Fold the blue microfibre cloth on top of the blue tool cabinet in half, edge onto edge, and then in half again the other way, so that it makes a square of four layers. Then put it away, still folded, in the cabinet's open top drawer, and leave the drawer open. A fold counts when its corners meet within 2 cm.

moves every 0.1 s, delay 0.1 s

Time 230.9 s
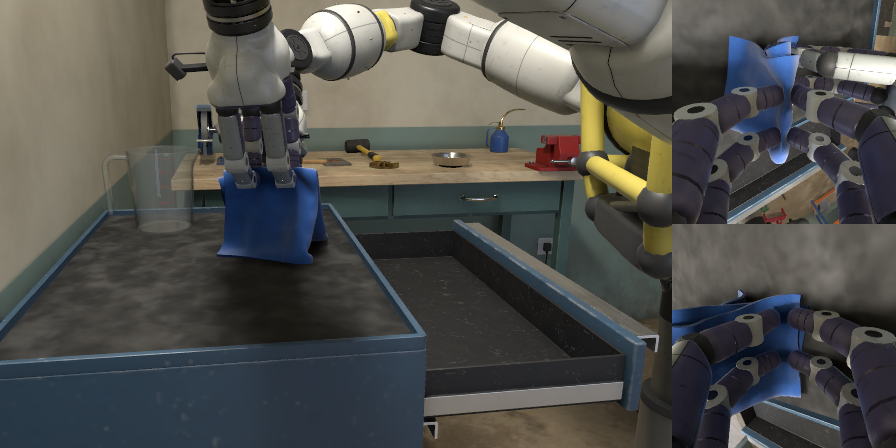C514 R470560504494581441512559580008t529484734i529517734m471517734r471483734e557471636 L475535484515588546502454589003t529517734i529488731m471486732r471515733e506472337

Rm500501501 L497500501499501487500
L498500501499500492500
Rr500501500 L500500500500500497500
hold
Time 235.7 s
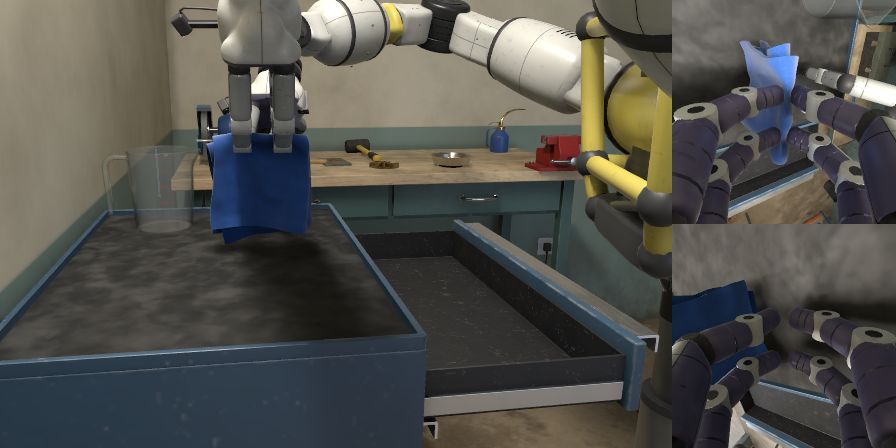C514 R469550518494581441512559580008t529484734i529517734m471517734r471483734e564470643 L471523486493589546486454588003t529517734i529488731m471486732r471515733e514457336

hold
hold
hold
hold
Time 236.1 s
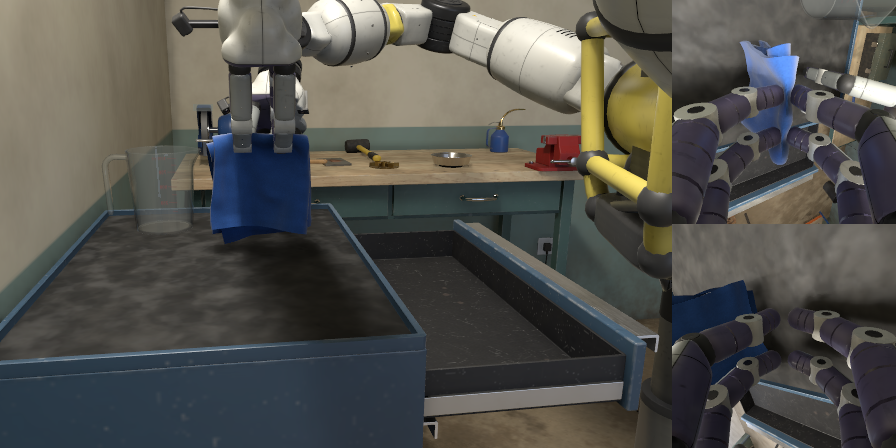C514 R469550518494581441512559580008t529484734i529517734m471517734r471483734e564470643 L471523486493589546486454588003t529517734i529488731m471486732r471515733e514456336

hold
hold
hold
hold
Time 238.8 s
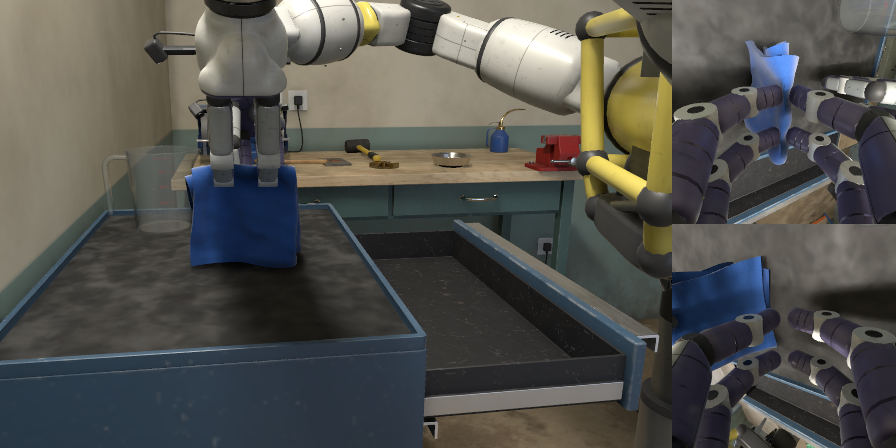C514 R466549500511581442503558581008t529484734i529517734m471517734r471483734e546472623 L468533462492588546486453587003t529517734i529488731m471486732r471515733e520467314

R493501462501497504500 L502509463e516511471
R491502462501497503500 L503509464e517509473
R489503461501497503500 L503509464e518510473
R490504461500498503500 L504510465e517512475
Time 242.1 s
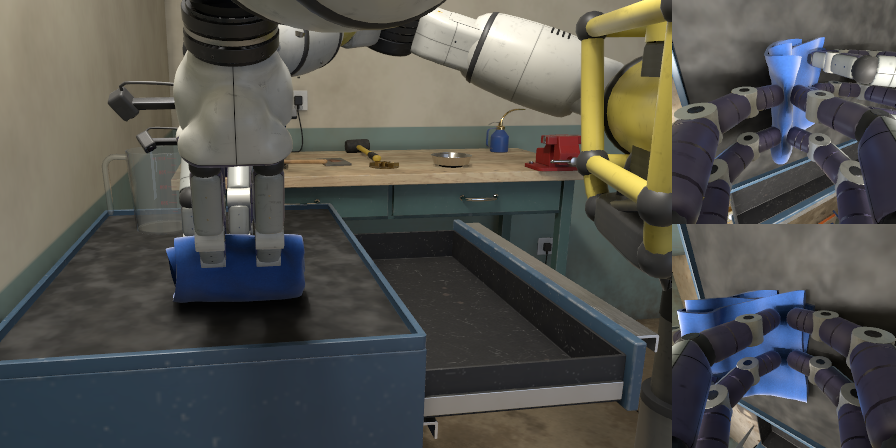C514 R462560445506584446490555583006t529484734i529516734m471516734r471483734e529473582 L473545420493589546486454588003t529517734i529488731m471486732r471515733e542483283

R505501501
R512502501 L500500499
R518502502i500502501m500502501
R519502503 L500501499
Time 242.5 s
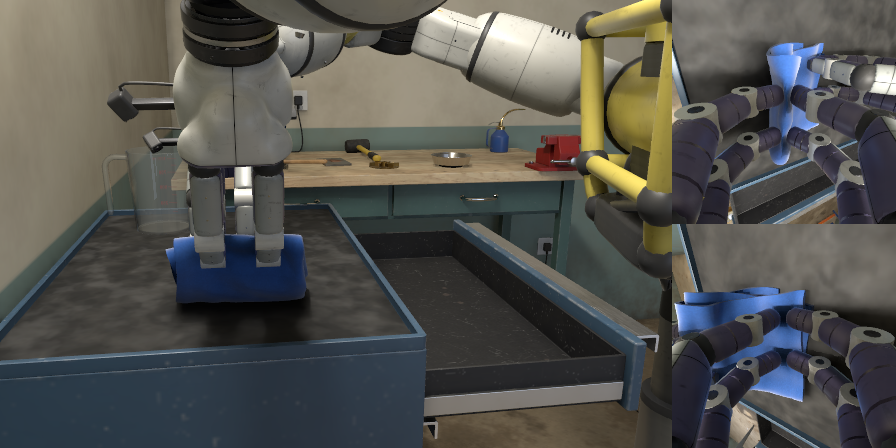C514 R466560445506584446490555583006t529484734i529515734m471515734r471483734e530471585 L473545420493589546486454588003t529517734i529488731m471486732r471515733e543483283

R519501503i500503501 L500503499
R518501503m500503501e505492508 L500505498
R516501502m500504501 L501509496
R511501501i500503502m500504502 L501513494
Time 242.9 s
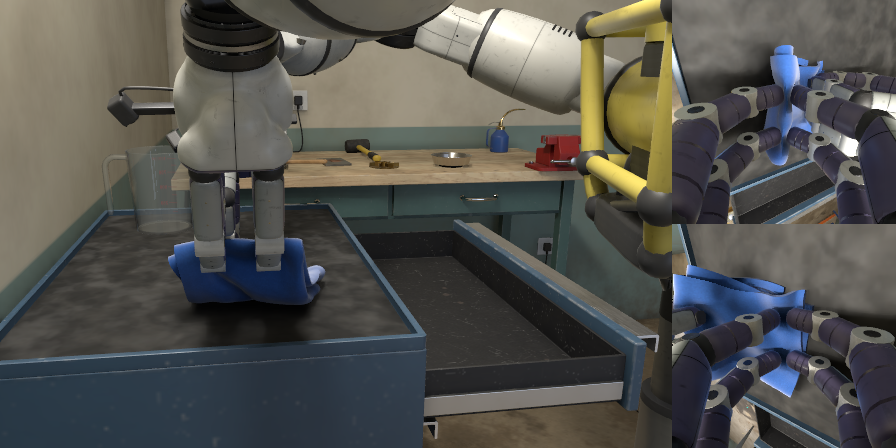C514 R473560446505584446490555583007t529484734i529516734m471515734r471483734e532468589 L473547419493589546486454588003t529517734i529488731m471486732r471515733e543484282

R506502500m500504502 L501516493
R503502500i500503501m500504502 L501516492
Ri500504501 L501516491
R502501500m500505502 L501514492
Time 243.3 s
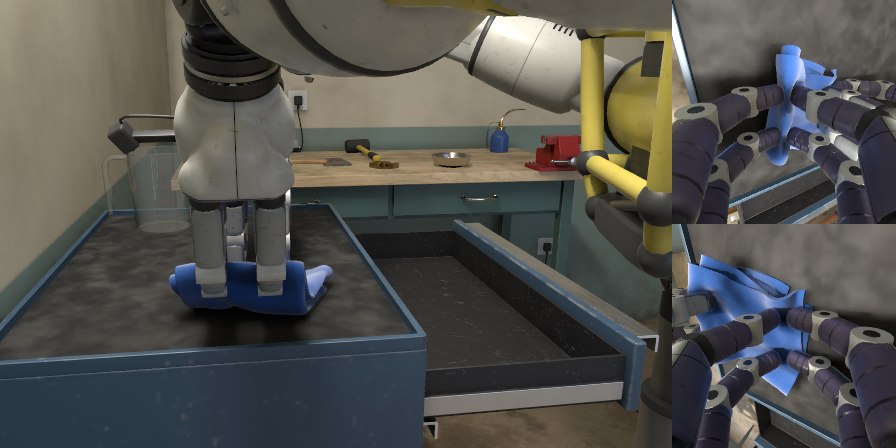C514 R474560447506584446490555583007t529484734i529516734m471516734r471483734e532467589 L474554416493589546486454588003t529517734i529488731m471486732r471515733e545488280

L501510495
R501502500
L500501500
hold
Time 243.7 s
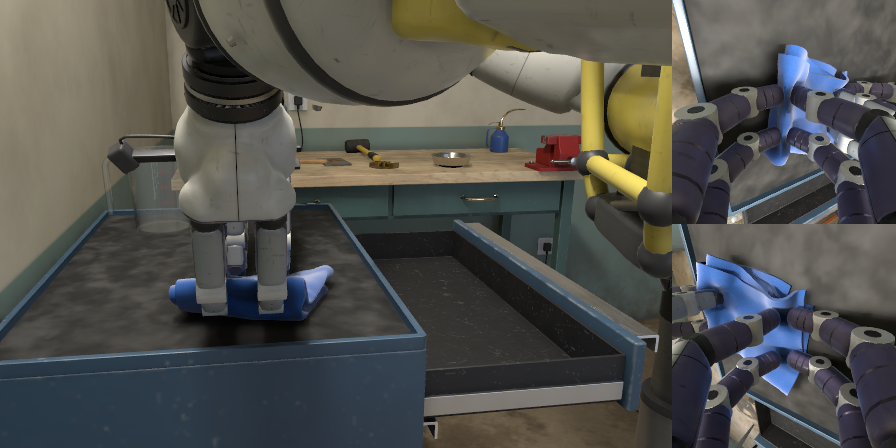C514 R474560446506584446490555583007t529484734i529516735m471516735r471483734e532467589 L474557414493589546486454587003t529517734i529488731m471486732r471515733e546489279

Rm500505501
Ri500504501
hold
hold
Rm500505502
hold
hold
hold
Rm500505502
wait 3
Ri500503502
hold
R501501500 L500499499
R501495502 L501493500
R500488504m500505502 L502485500
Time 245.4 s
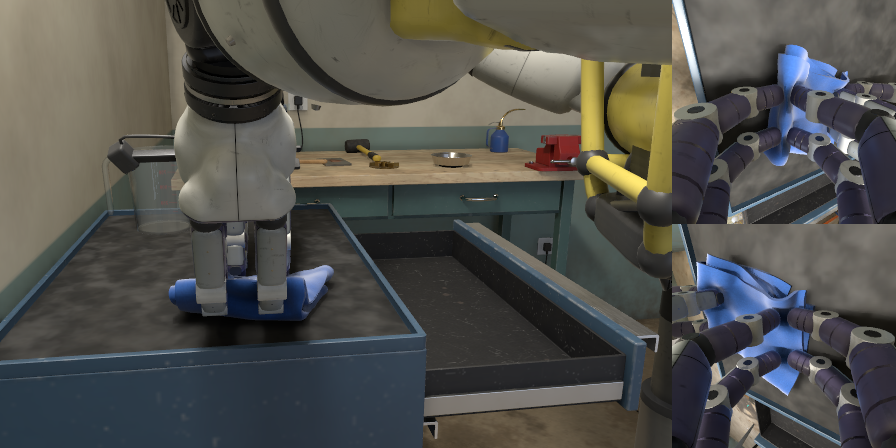C514 R474560446506584446490555583008t529484734i529517735m471517735r471483734e533467589 L474556414493589546486454588003t529517734i529488731m471486732r471515733e546489279

R499485505i500503501 L503479502e501490502
R497485504499500499500i500499499m500499499 L503476503e500486504
R496488504499499498500m500496498 L504473505498500499500
R494490505498499497500i500497498 L505469507498500499500
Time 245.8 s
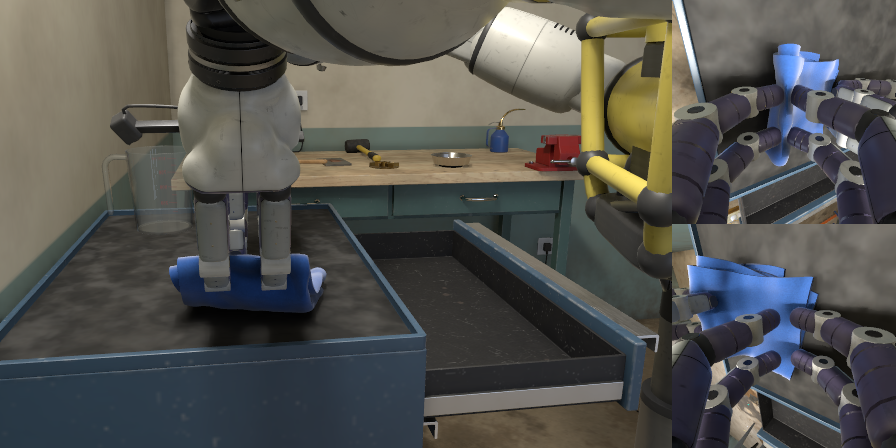C514 R474554448507583445490555583010t529484734i529519736m471520736r471483734e533466591 L475547415493589546486454588003t529517734i529488731m471486732r471515733e546484280

R494491503497500497500i500498499 L507465506496500499500
R495491499497500498500 L509460502495500499500
R495493490496500499500e497505496 L512461497492500498500
R495495481495500499500 L514465491490500498500e497472513
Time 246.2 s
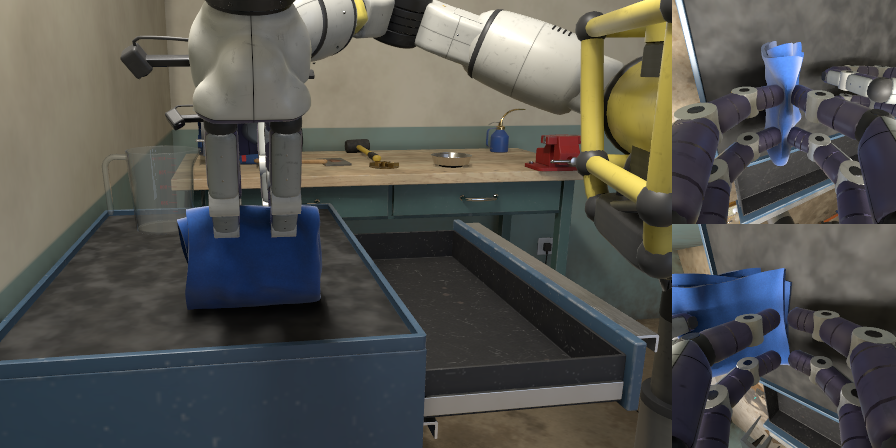C514 R472550449510581442492559581008t529484734i529517734m471518735r471483734e532469591 L479532416493591540485459590003t529517734i529488731m471486733r471515733e544476284

R496500472495500499500e489520489 L513477481489500498500e502478508
R497502467496501500500e488525486 L510491472490500498500m500537480e505489501
R499505466497501500500e490518482 L507501470492500497500e505497497
R500504470e494506482 L505503473493500497500i500535482
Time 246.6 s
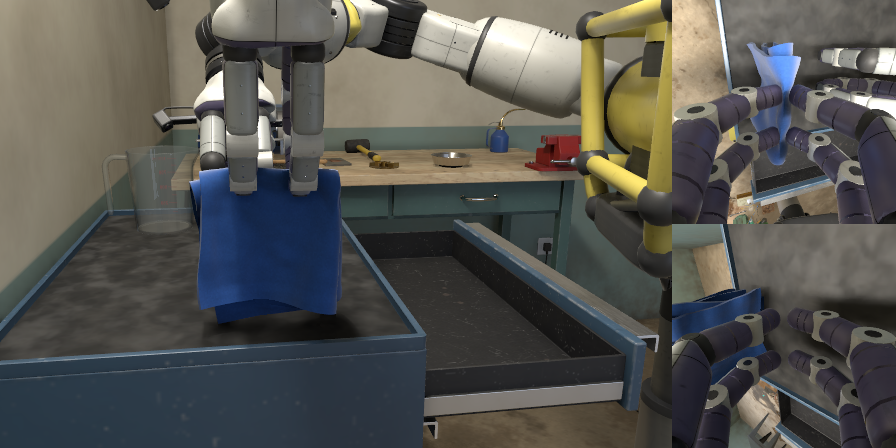C514 R470549436511577438493563577007t529484734i529517734m471517734r471483734e528477584 L484524407495596527485472595004t529517733i529488731m471485733r471515733e547471284

R501502477 L504503480494500498500
R501502482 L503503485495500499500t501473487
R500501489 L500503490496500499500
hold
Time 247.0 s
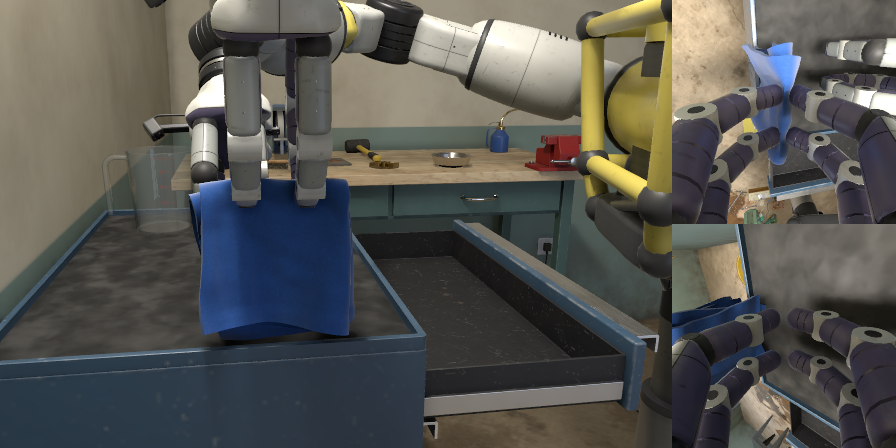C514 R470550427511577437493564577007t529484734i529517734m471517734r471483734e526478578 L485525399497598522484478596004t529517733i529487732m471485733r471514733e548471283

R500500501 Lr500462480
L501500501
hold
hold
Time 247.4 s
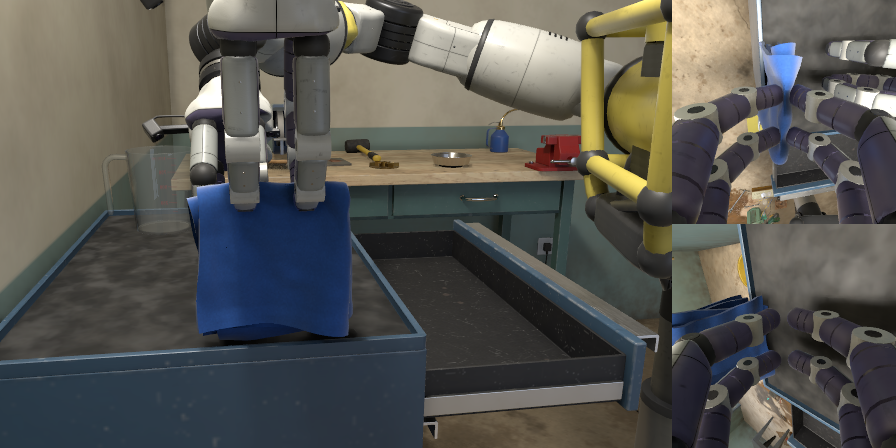C514 R470550427511577437493564576007t529484734i529517734m471517734r471483734e526478578 L485526398498598520484480597004t529516733i529487732m471485733r471514733e547471283

hold
hold
hold
hold
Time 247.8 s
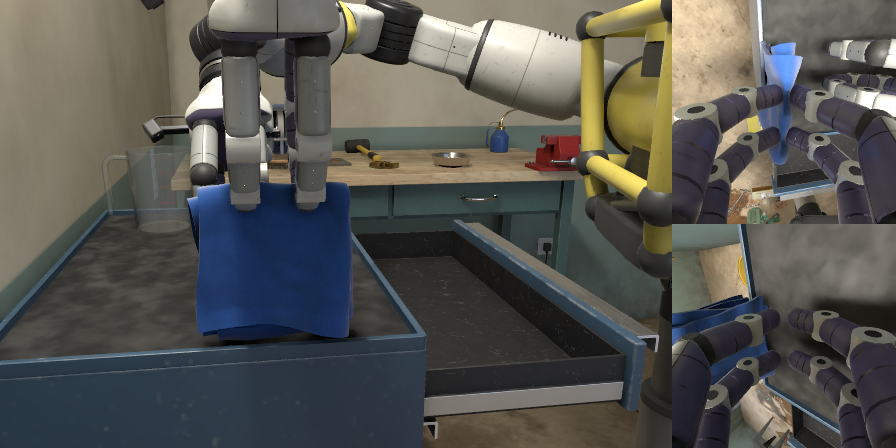C514 R470551427511576436493564576007t529484734i529517734m471517734r471483734e526478578 L485526398498598520484480597004t529516733i529487732m471485733r471514733e547471284

hold
hold
hold
hold
